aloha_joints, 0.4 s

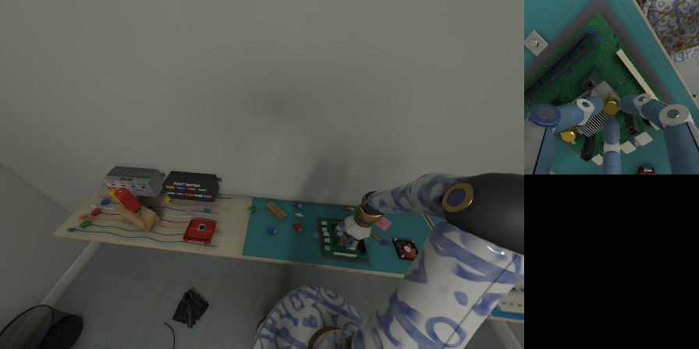R joints 11 27 14 122 -12 32 -119, 445 4 63, 0 0 -100, -64 76 0, 21, tips 0 -18 146, 16 9 147, -16 9 146. Torso joints 579. Base. Head 25 45. Camera 14 186 754, 64 30 -71, 42 -91 0
[0.191, 0.479, 0.237, 2.121, -0.210, 0.564, -2.073, 0.15, 0.000, -0.018, 0.146, 0.016, 0.009, 0.147, -0.016, 0.009, 0.146, 0.579, 0.000, 0.000, 0.000, 0.438, 0.787]

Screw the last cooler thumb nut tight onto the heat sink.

[0.240, 0.504, 0.298, 2.123, -0.281, 0.551, -2.277, 0.15, 0.000, -0.018, 0.146, 0.016, 0.009, 0.147, -0.016, 0.009, 0.146, 0.579, 0.000, 0.000, 0.000, 0.438, 0.787]
